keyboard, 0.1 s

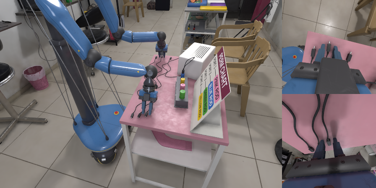R -2 679 664, -12 91 -40, 96 0 -29, 28. L 149 679 1337, 10 91 41, 97 0 -24, 28. Base. Camera 1478, -3 64 77, 100 5 0

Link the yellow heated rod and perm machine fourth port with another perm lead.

R> x28 L> x28
